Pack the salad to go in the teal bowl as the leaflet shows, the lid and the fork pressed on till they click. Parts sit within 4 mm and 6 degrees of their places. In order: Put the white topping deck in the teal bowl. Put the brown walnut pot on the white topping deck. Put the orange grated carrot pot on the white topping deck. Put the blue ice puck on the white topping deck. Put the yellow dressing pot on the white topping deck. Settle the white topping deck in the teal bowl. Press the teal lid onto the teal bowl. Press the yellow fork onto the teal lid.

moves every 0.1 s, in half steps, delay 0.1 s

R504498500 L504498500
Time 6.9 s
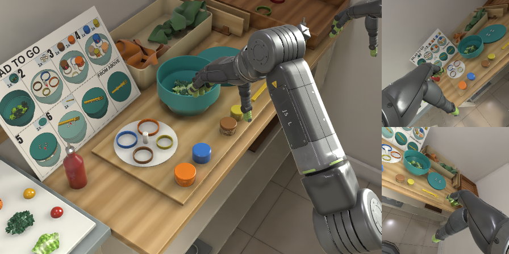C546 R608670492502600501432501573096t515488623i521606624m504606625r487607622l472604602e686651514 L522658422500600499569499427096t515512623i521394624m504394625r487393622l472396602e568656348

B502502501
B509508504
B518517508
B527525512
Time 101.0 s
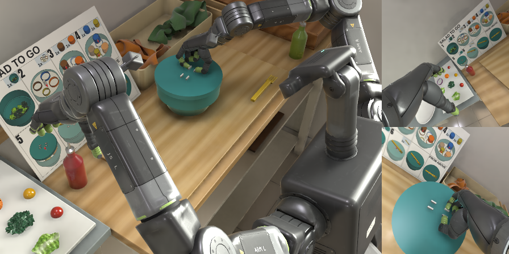C546 R507714515494599490414500551009t517530605i518564607m506545563r490543556l478542551e607669531 L450658395500600500580499440096t515512623i521394624m504394625r487393622l472396602e506656330

R500512503
R500504503
R500500503
R500498503t502516492i503482491
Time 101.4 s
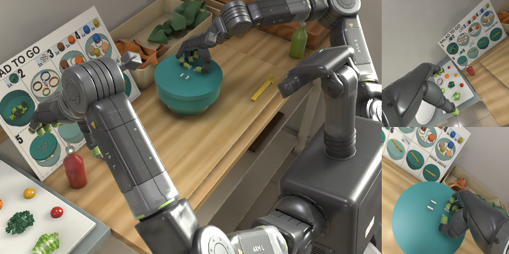C546 R507713515496599489414502551009t517530606i518563608m506545563r490543556l478542551e607668531 L449658395501600500580499440096t515512623i521394624m504394625r487393622l472396602e506656330

Rt501506497i501494497
Rt499500499i499501499
Rt498498499i497502499
Rt499497500i499503500
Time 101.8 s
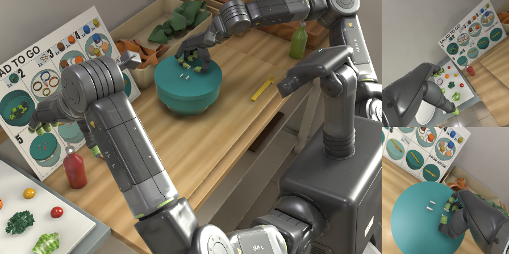C546 R506713515496599489414502551010t518529606i519564608m506545563r490543556l478542551e607668531 L449658396501600500580499440096t515512623i521394624m504394625r487393622l472396602e506656330

R504498501t499497500i499503500
Rt500495500i499506500m500500502r500499501l500499501
Rt500496500m500499506r500499502l501498503
Rr500498506l501498505
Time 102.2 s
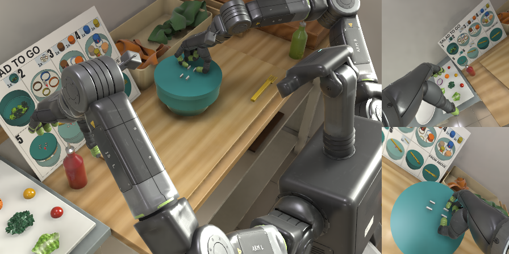C546 R507713515496599489414502551017t517524606i517569608m506545564r490543556l478541551e607668531 L449658396501600500580499440096t515512623i521394624m504394625r487393622l472396602e506656330

Rm500500506r500499504
Rm500500506r500497504
Rr500498503l500500502
R503498500m500500503r500499503
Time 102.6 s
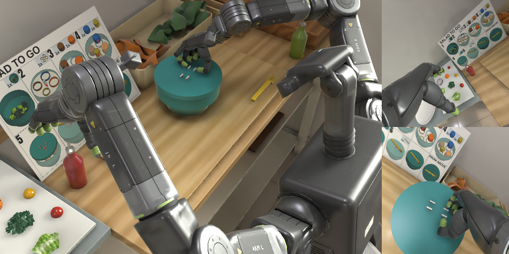C546 R507713515496599489414502551019t517523606i517571608m506544572r490540562l479539556e607668531 L449658396501600500580499440096t515512623i521394624m504394625r487393622l472396602e506656330

R503488500r500500502l500500502
R506476500r500500502l500500502e501488493
R520468502r500501502
R543468506501502499500t500503500i500497500l500500501
